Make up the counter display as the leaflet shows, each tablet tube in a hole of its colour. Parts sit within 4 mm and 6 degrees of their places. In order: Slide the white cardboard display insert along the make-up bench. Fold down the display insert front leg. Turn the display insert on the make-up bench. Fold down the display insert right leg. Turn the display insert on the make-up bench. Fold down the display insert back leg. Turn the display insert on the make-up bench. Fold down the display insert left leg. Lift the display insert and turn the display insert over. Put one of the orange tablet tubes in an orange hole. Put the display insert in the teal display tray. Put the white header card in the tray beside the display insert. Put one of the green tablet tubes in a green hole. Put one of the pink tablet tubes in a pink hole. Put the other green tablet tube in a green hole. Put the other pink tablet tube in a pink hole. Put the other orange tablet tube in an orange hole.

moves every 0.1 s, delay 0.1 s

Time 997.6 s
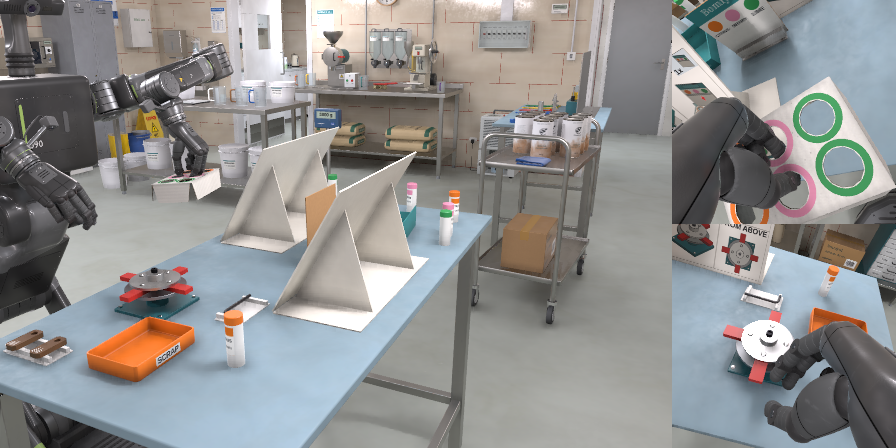C518 R373586537524591535583500445018t515530624i523563625m507563625r490540566l479539559e268529505 L408581608474597502405474515000t515462624i516444625m506456573r490459564l479461558e414516687

R498504521515501490500 L502499492500489502500
R498504522515501490500 L503499492500489502500
R498504524515501490500 L503499493500488502500
R499504525515501490500 L502499493500488501500e498496486
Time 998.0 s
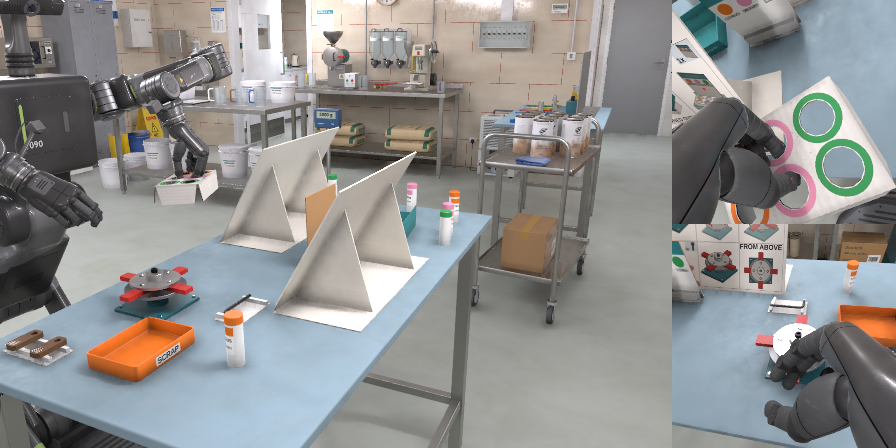C518 R373587545536577553583500444018t515530624i523563625m507563625r490540566l479539559e263535505 L409581604471596498404471499000t515462624i516444625m506456573r490459564l479461558e414516682

R499504527515501490500 L502499493500488501500
R499504526515501490500 L502499493500488502500
R498503523513501492500 L502499495500490502500
R499503520511501493500 L502500496500492501500
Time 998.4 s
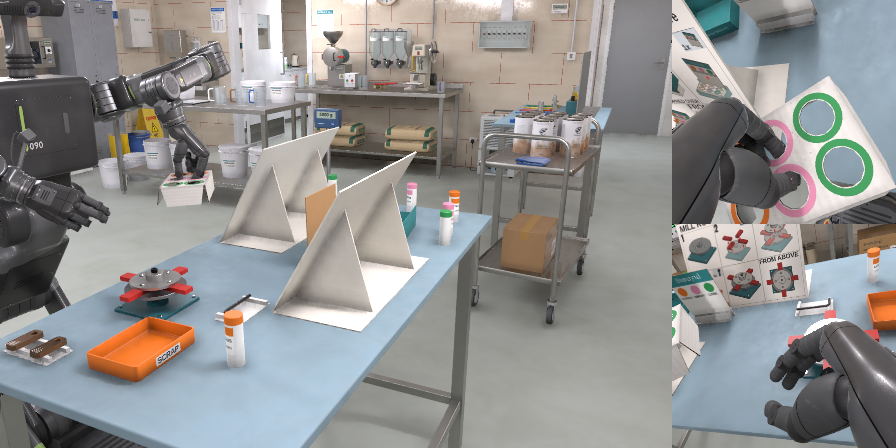C518 R373588555546559566582500443018t515530624i523563625m507563625r490540566l479539559e261543505 L409581601470595493406469483000t515462624i516444625m506456573r490459564l479461558e414515677

R500501518509501494500e496527503 L502500496500493501500
R501501518508500494500 L501499497500494501500
R501501515507501495500 L500499498500496501500
R502502514506501495500 L500499500
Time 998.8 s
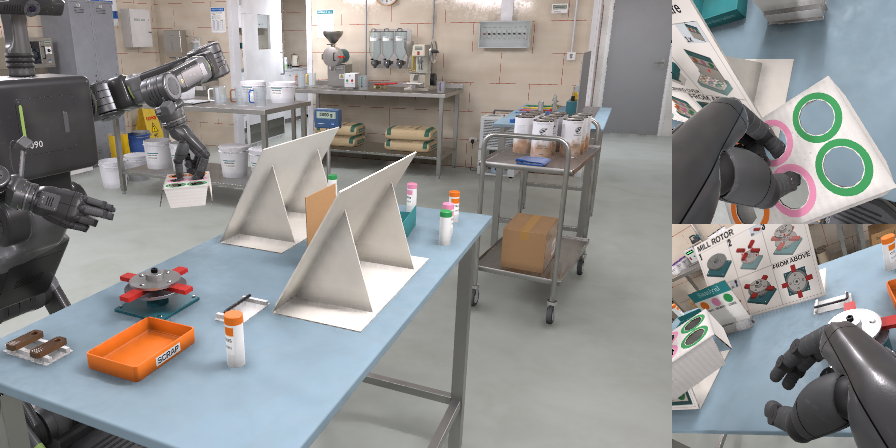C518 R374589562551547572582500442018t515530624i523563625m507563625r490540566l479539559e260553507 L410581599469595490409468475000t515462624i516444625m506456573r490459564l479461558e414515674

R502502514506501495500 L501499500500498500500
R503502515506501495500 L501499500500498500500
R506502521508501494500 L500499500500498500500
R511503528510502493500
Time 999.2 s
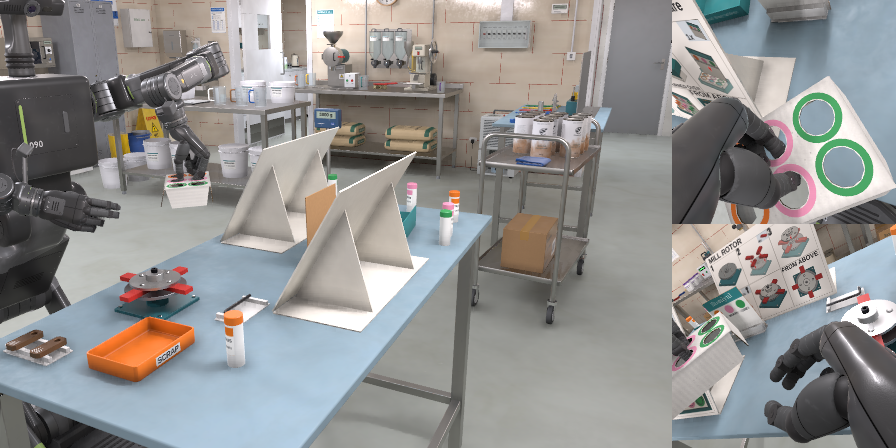C518 R375589568554537575581500441018t515530624i523563625m507563625r490540566l479539559e258568511 L410581598469595490409468472000t515462624i516444625m506456573r490459564l479461558e414515673

R514504534512503492500
R516504537513503491500
R516504538512503491500
R517504538512502491500
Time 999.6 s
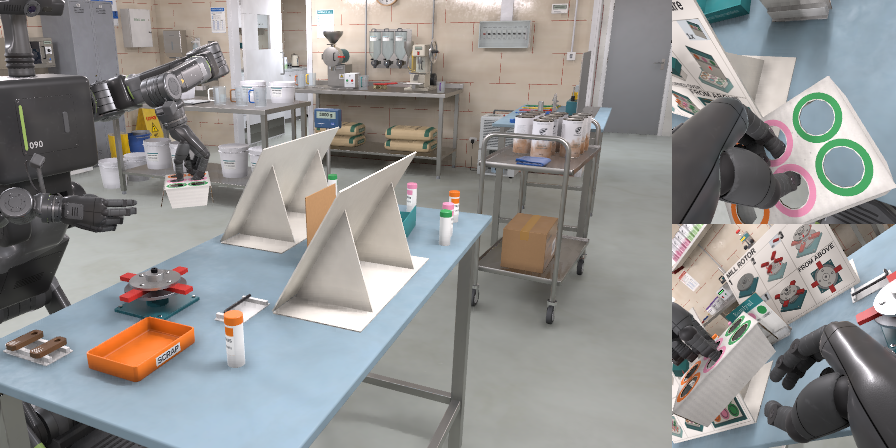C518 R381590581560518578579500439018t515530624i523563625m507563625r490540566l479539559e261596527 L410581598469595490410468472000t515462624i516444625m506456573r490459564l479461558e413515673

R515503534510502492500e510547566
R512502527508502494500
R507501517505501496500e505519535
R503499508
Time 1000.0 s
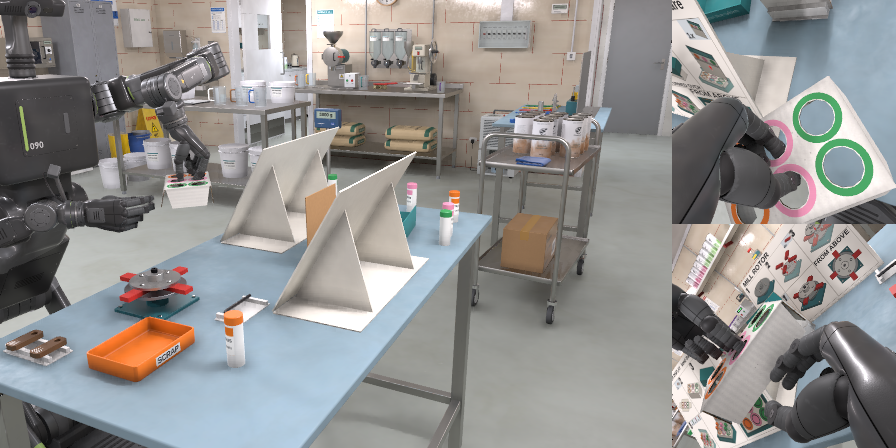C518 R386591593563502578578501437018t515530624i523563625m507563625r490540566l479539559e264615552 L410581599469595489410468472000t515462624i516444625m506456573r490459564l479461558e413516673

hold
hold
hold
R501499501
R503499501
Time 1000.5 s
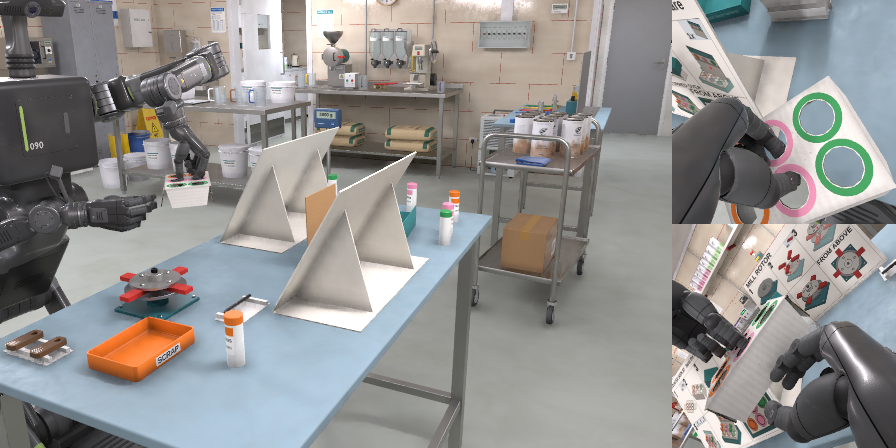C518 R387591594563500578578500437018t515530624i523563625m507563625r490540566l479539559e265617556 L410581598469595489410468472000t515462624i516444625m506456573r490459564l479461558e413516673

R505499502e505503507
R507499502
R507500502
R507500501e507503508
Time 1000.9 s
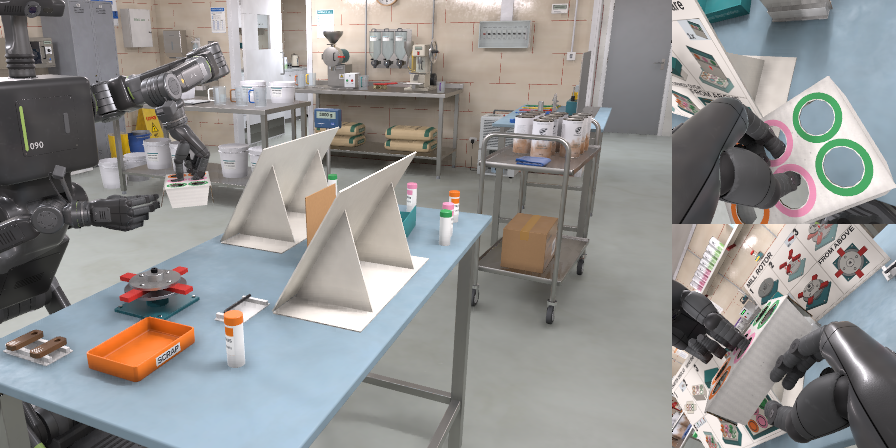C518 R389591594563500578578500437018t515530624i523563625m507563625r490540566l479539559e267618558 L410581598469595489410468472000t515462624i516444625m506456573r490459564l479461558e413515673

R507500501
R507499501
R508499502e508504509
R508499502
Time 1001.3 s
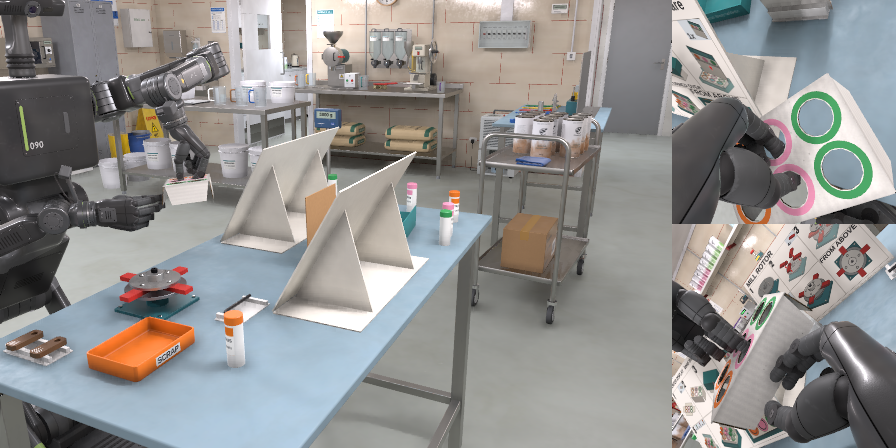C518 R392591595563500578578500437018t515530624i523563625m507563625r490540566l479539559e270619560 L410581599469595489410468472000t515462624i516444625m506456573r490459564l479461558e413515673

R506499501
R504499501e504502507
hold
hold
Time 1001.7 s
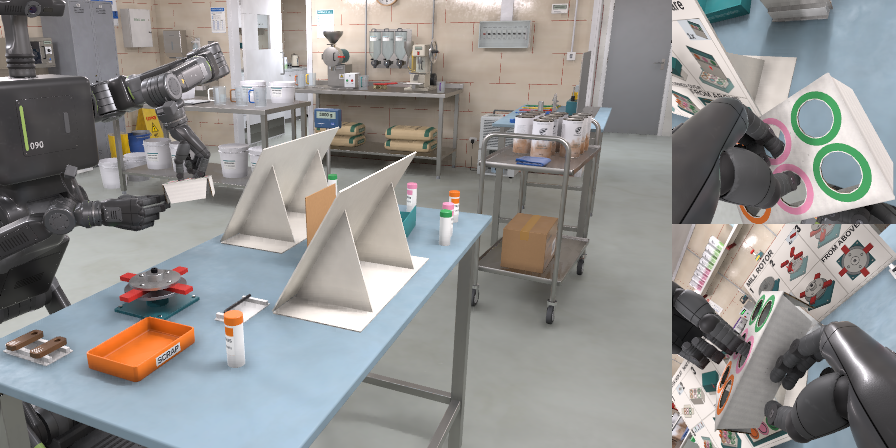C518 R395591595563500578578500437017t515530624i523563625m507563625r490540566l479539559e273620563 L410581599469595489410468472000t515462624i516444625m506456573r490459564l479461558e413515673

R499499500i501501500
hold
hold
R501499500i500502500
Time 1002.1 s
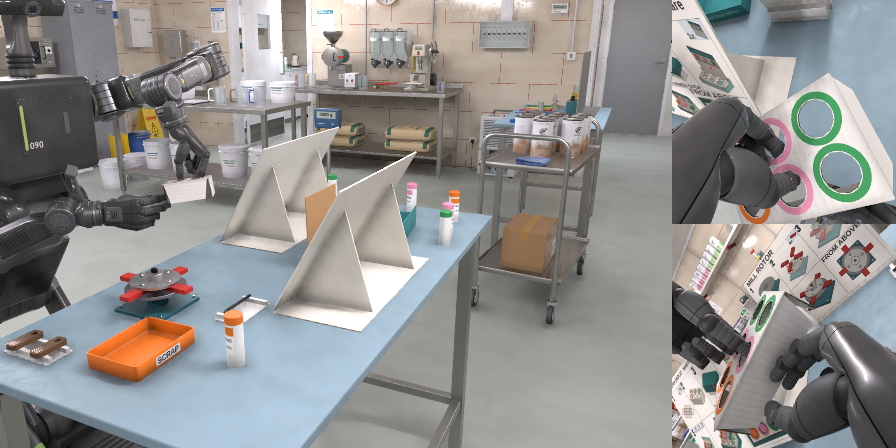C518 R395591595563500578578500437017t515530624i524563625m507563625r490540566l479539559e273620564 L410581599469595489410468472000t515462624i516444625m506456573r490459564l479461558e413515673

Re502502506
R501499501
Ri500501501
R498499500
